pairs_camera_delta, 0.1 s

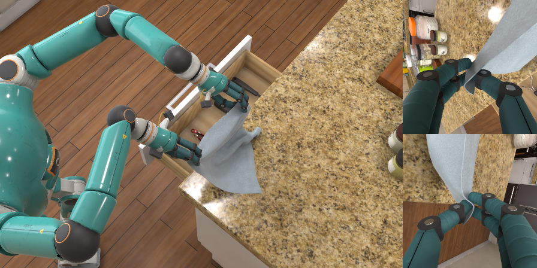R -20 65 1252, 73 42 54, 64 -13 -76, 0, tips 0 -5 147, 12 6 147, -12 6 148. L 113 -79 1321, 74 49 46, -63 26 73, 0, tips 0 5 147, 12 -6 148, -12 -4 148. Camera 1591, -1 -43 -90

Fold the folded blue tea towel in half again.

R: position x=+12 y=-9 z=-43 rotation rx=+0.1 ry=-1.1 rz=+0.0 grip=+1 thumb thumb_x=+0 thumb_y=+14 thumb_z=-7 index index_x=+0 index_y=-10 index_z=-4 middle middle_x=+0 middle_y=-11 middle_z=-5 | L: position x=+12 y=-9 z=-43 rotation rx=+0.6 ry=-1.8 rz=-0.3 thumb thumb_x=+0 thumb_y=-26 thumb_z=-16 index index_x=+0 index_y=+20 index_z=-11 middle middle_x=+0 middle_y=+21 middle_z=-11
